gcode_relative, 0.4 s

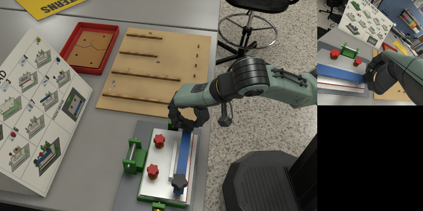R 568 104 1034, 0 1 -100, 85 -52 0, 24, tips 6 34 146, 32 76 149, 8 78 148, -13 51 67. Base. Camera 668 587 1705, -2 -64 -77, -100 4 0

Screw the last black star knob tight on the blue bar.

G91 G1 X0.6 Y0.0 Z-0.1 A0.2 B-0.1 C-5.9 S6.7
M100 (thumb) 6.4 -1.8 0.9
M100 (index) -1.2 -0.6 -0.3
M100 (middle) 0.4 0.7 1.4
M100 (base) 0.1 0.0 0.0
